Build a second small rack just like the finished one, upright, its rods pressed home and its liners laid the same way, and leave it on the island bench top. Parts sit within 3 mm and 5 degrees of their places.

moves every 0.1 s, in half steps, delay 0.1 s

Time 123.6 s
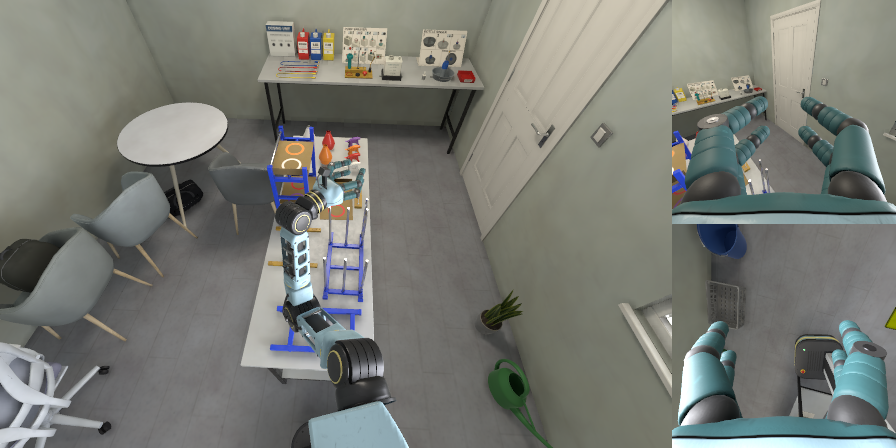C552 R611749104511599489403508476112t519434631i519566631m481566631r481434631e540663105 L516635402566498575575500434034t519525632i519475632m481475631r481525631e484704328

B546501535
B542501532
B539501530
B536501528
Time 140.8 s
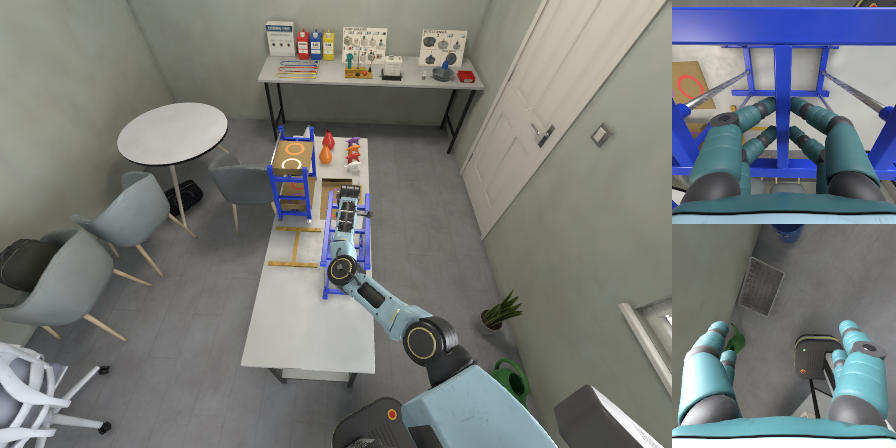C552 R684749137513599492410508457112t519434631i519566631m481566631r481434631e610663122 L517735424502600502493502400008t519511631i519487631m481487631r481511630e513683346

L500470506508500500500
L501462516518500499500
L501460524526500497500i500534478
L501462532534498497500
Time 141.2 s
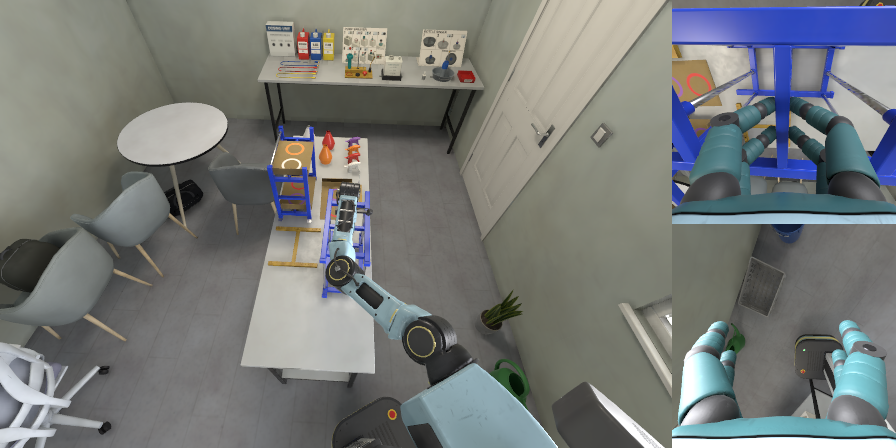C552 R684749138513599491410508457112t519434631i519566631m481566631r481434631e610663122 L517731427502600510493510401008t519511631i519487631m481487631r481511630e512683345

L499464536538498497500
L499468538542498499500
L497470540542498499500
L497474540544498498500
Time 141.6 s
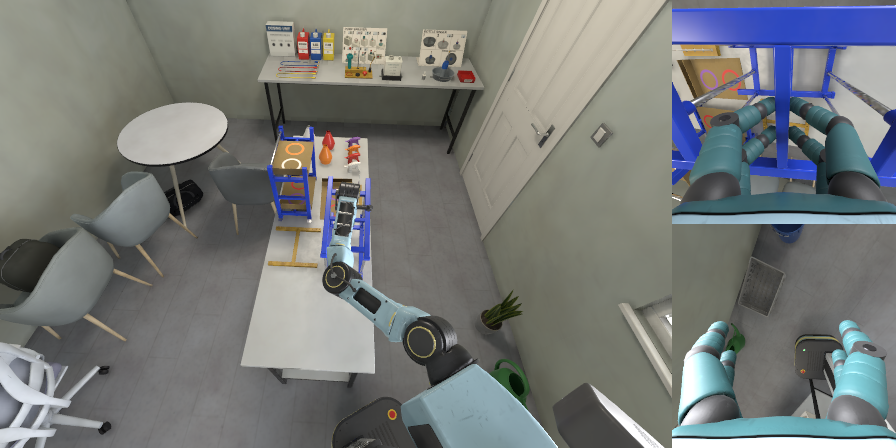C552 R684749138513599491410508457112t519434631i519566631m481566631r481434631e610663122 L517726434503595530495530405008t519511631i519487631m481487631r481511630e510686341

L499480540544498496500
L501484538544498496500
L501488536544498498500t500482492m500533479
L501492532544498498500e491530466
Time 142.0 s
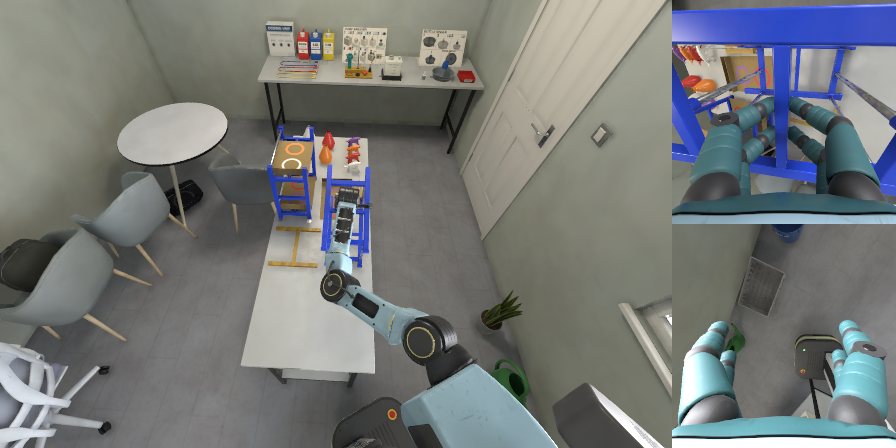C552 R684749138513599491410508457112t519434631i519566631m481566631r481434631e610663122 L517723440504587548496549413008t519510630i519487631m481486631r481510630e509689339

L501494528542500499500
L501494520536500499500
L500494512526500497500
hold
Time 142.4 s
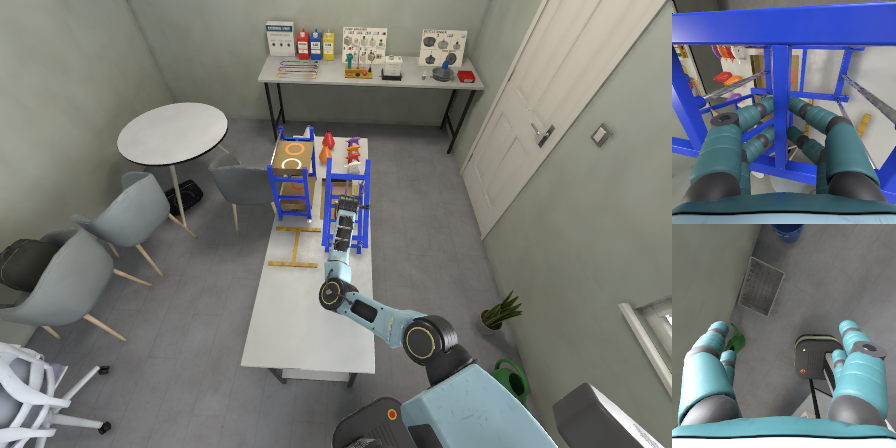C552 R684749138513599491410508457112t519434631i519566631m481566631r481434631e610663122 L517723445504576565497565424008t519510630i519486632m481486632r481510630e508694334

L502496502510500500500
hold
hold
L500496496504500500500i500535476r500473483
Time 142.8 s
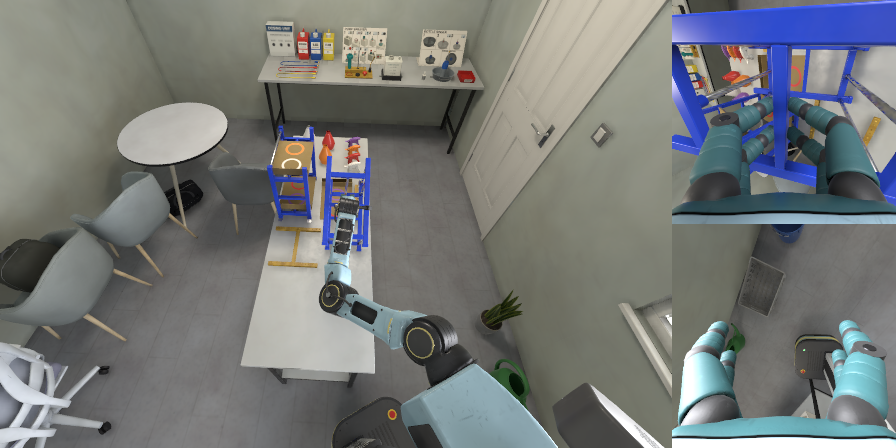C552 R684749138513599491410508457112t519434631i519566631m481566631r481434631e610663122 L517722446504573568497569427008t519510630i519486632m481486632r481509629e508695333

L500496496
hold
L500498494504500500500
L500502490506500500500
